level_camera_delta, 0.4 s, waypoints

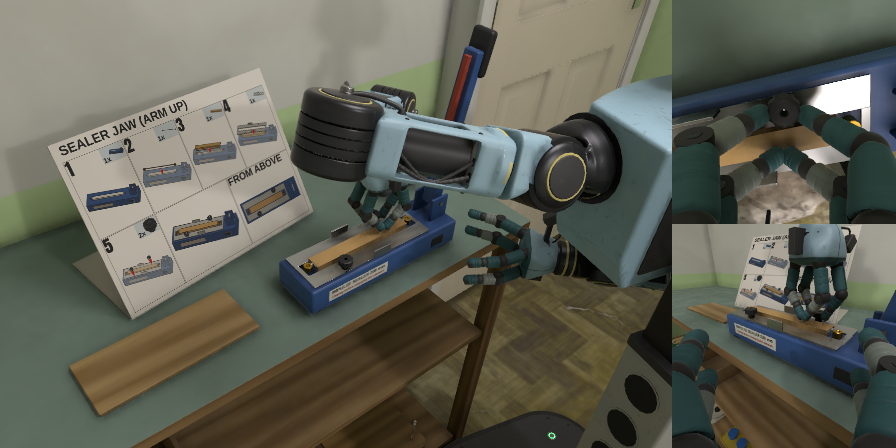R 260 665 802, -98 1 18, 18 -1 98, 112, tips 19 -66 131, 19 66 131, -19 66 131, -19 -66 131. L 104 674 881, 0 100 -1, 91 0 41, 18, tips 19 17 131, 19 -18 131, -19 -6 127, -19 6 127. Base. Camera 757, 2 62 79, 100 -4 0

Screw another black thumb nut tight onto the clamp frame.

R500500500t500500500i500500500m500500500r500500500 L486499501502571500485t500486495i500522490m500511494r500489494 B500500500
